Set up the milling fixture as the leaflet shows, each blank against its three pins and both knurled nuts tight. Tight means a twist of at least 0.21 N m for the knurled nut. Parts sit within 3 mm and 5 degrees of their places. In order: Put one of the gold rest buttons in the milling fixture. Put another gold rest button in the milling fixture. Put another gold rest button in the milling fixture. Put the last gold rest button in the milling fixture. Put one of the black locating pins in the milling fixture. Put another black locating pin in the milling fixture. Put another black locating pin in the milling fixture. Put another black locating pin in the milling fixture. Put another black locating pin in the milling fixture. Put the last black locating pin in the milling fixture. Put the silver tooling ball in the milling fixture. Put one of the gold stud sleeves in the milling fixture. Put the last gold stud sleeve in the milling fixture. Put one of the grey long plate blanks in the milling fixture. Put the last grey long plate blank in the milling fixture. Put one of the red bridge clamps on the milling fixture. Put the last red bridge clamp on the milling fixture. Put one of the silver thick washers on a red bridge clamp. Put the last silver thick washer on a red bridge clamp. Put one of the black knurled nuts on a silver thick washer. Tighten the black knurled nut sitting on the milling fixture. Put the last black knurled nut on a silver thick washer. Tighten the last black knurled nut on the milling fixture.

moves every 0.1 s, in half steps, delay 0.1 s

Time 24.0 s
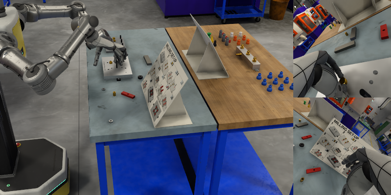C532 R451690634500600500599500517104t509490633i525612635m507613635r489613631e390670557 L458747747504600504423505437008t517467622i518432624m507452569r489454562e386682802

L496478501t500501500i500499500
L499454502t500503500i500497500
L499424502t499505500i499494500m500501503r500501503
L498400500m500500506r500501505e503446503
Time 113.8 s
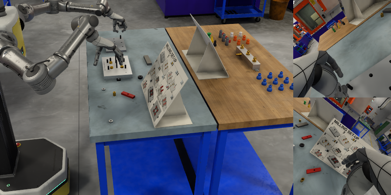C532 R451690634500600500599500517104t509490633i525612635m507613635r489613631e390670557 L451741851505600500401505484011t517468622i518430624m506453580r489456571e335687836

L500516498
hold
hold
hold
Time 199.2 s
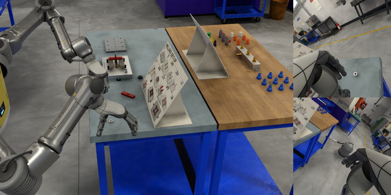C532 R472690498500600500599500516104t509490633i525612635m507613635r489613631e410671422 L441720615503600498423503564033t515474634i525425636m507425635r489457571e364646698

hold
hold
hold
hold
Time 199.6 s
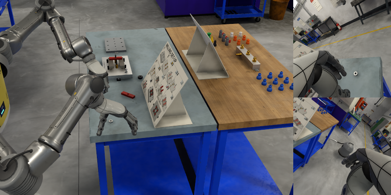C532 R472690499500600500599500516104t509490633i525612635m507613635r489613631e410671422 L440720616503600498423504564033t515474634i525425636m507425635r489457571e365646698

hold
hold
L522506532500484500500t500501500i500499500m500499500
L546514563500464500500
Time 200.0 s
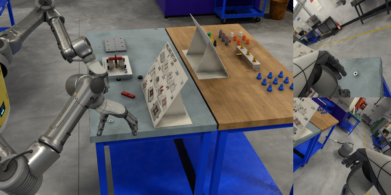C532 R472690499500600500599500516104t509490633i525612635m507613635r489613631e410671422 L442720618503600498420503560033t515474634i525425636m507424635r489457571e364646699

L553516575500444500500
L550516568500432498500t500501500
L544516561500426498500
L540516554501424498500e534526489
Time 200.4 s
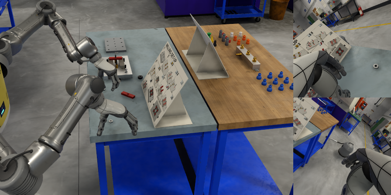C532 R472690499500600500599500516104t509490633i525612635m507613635r489613631e410671422 L453724632503600499402503519035t514475634i525424636m507424635r489457571e365652700

L539516550502424500500
L539514548501424498500
L539518550501424498500
L540522552502424500500
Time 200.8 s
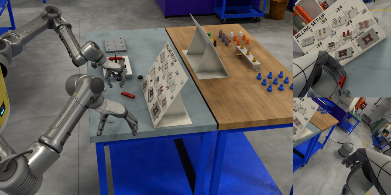C532 R472690499500600500599500516104t509490633i525612635m507613635r489613631e410671422 L462728643503600500406503465035t514475634i525424636m507424635r489457571e374657696

L542526554502424500500e567522463
L542532556502428500500e565522462
L540540552502440500500
L534548545502454500500
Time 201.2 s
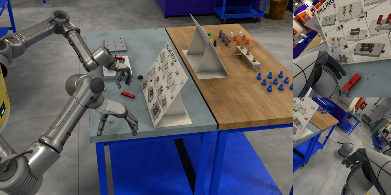C532 R472690499500600500599500516104t509490633i525612635m507613635r489613631e410671422 L471735655502600501435502424035t514475634i525424636m507424635r489457571e385662690

L519548528502474500500
L507542513
L499526502
hold
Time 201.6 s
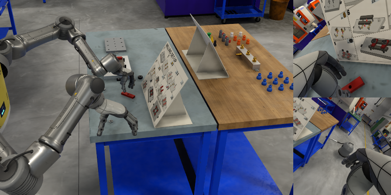C532 R472690499500600500599500516104t509490633i525612635m507613635r489613631e410671422 L474744659502600502444503417035t514475634i525424636m507424635r489457571e389668688

hold
hold
hold
hold
L498510499
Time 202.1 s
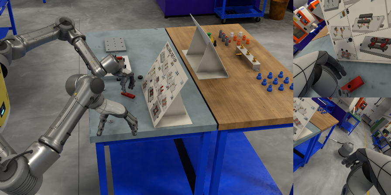C532 R472690499500600500599500516104t509490633i525612635m507613635r489613631e410671422 L474744659502600503444503417035t514475634i525424636m507424635r489457571e389668688

L498520499
L498526499
L498526500
L498522500e507512494
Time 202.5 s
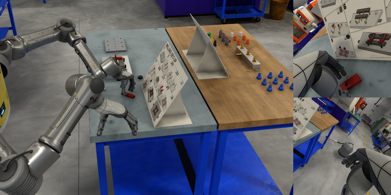C532 R472690499500600500599500516104t509490633i525612635m507613635r489613631e410671422 L474749658502600503444503417035t514475634i525424636m507424635r489457571e389671687

L498516500e507508494
Le509502494
L498502500
hold
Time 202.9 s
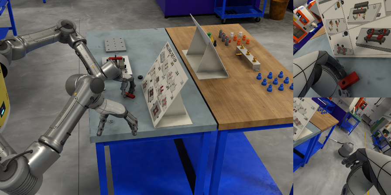C532 R472690499500600500599500516104t509490633i525612635m507613635r489613631e410671422 L474751658502600503444503417035t514475634i525424636m507424635r489457571e390671687

hold
Lt500498500i500502500m500501500
L496500501502500500500t501495500i500505500m500505500
Li500505500
Lt501495500i500506500m500505500
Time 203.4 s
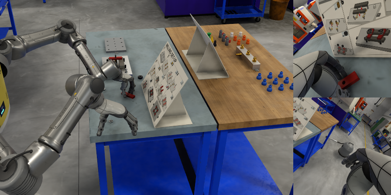C532 R472690499500600500599500516104t509490633i525612635m507613635r489613631e410671422 L473751658502600503444504417028t515472634i525428636m507427635r489457571e390671687

Lt501496500i500506500m500505500
Lt501496500i500506500m500505500
Lt501496500i500501500m500505500
Lt501495500m500505500
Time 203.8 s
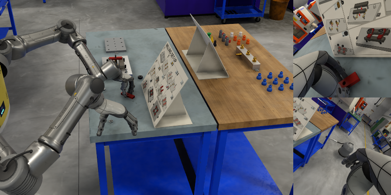C532 R472690499500600500599500516104t509490633i525612635m507613635r489613631e410671422 L473751658502600503444504417020t515469635i526433636m507433636r489457571e390671687

Lt500497499i500503499m500501499
Lt501492498i500506499m500503498r500500498
Lt501487496i499508498m500506497r500500497
Lt501485496i499508498r500500497
L498496500t501485496m499507498r500500497
L498482500t501485496r500500497
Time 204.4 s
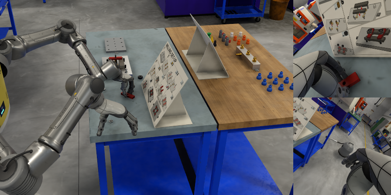C532 R472690499500600500599500516104t509490633i525612635m507613635r489613631e410671422 L473751658502600503444504417017t516468634i526435636m507434635r489457568e390671687

L499462502t501485496m499507497r500500497
L494438516500496500500t501485496r500500497
L487424538500490500500t501485496i498508497r500499497
L476420572500476498500t501485496r500499497
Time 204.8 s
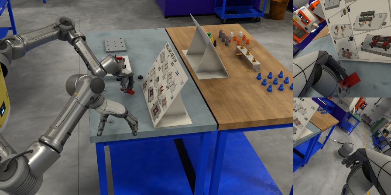C532 R472690499500600500599500516104t509490633i525612635m507613635r489613631e410671422 L472740662502600503446504416017t515468634i526435636m506434635r489456564e387666689

L468428605500464500500t501485496e461460524
L463442624500456500500t501485496m500506498r500499498e460464522
L461456633500450500500t501485496e464476519
L459466636500448500500t501485496r500499499e469486516
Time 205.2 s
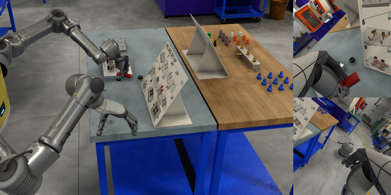C532 R472690499500600500599500516104t509490633i525612635m507613635r489613631e410671422 L465729686502600503474504404017t515468634i525435635m507434635r489455561e377658695

L459474636500448502500t501485496r499498499e476492512
L459484636502452501500t501485496e482496509
L460490631502458500500t501485496e485502508
L465496611502470500500t501485496m500506497e489508507
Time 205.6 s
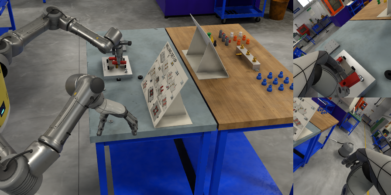C532 R472690499500600500599500516104t509490633i525612635m507613635r489613631e410671422 L457725714500600503508503400017t515468634i525435635m507434635r488453560e371657698

L470502590502482500500t501485496e489504505
L481512558t501485496e499510502
L489518530t501485496e504516501
L494512510t501485496e504508499
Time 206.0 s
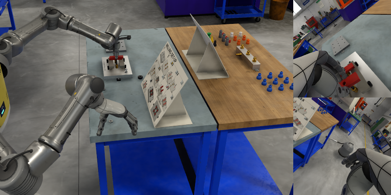C532 R472690499500600500599500516104t509490633i525612635m507613635r489613631e410671422 L453728728500600503516503401017t515468634i525435635m507434635r488453560e369658699

Lt501485496
Lt501485496
L498496499t501485496
Lt501485496i499507498
Lt501485496
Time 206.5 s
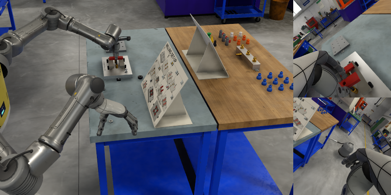C532 R472690499500600500599500516104t509490633i525612635m507613635r489613631e410671422 L453728729500600504516504401017t515468634i525435635m507434635r488453560e368658699

L500498498t501485496
L499498496t500485496
Lt500485496
Lt500485496
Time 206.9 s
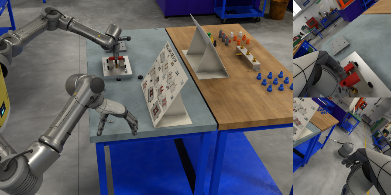C532 R472690499500600500599500516104t509490633i525612635m507613635r489613631e410671422 L453729728500600504516504401017t516468634i525435636m507434635r488453560e369658699

Lt500485496
Lt500486496
L498498499500498500500t500486496
L498500500500496500500t500485496
L498504500t500485496
L498504500t500485496
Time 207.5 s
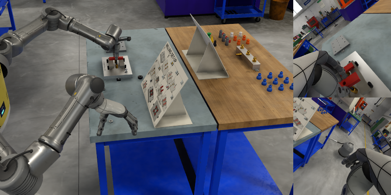C532 R472690499500600500599500516104t509490633i525612635m507613635r489613631e410671422 L453730729500600504517504402017t516468634i525435636m507434635r488453560e369659699

L498506499t500486496
L498508499t500486496
L498506499t500485496
Lt500485496
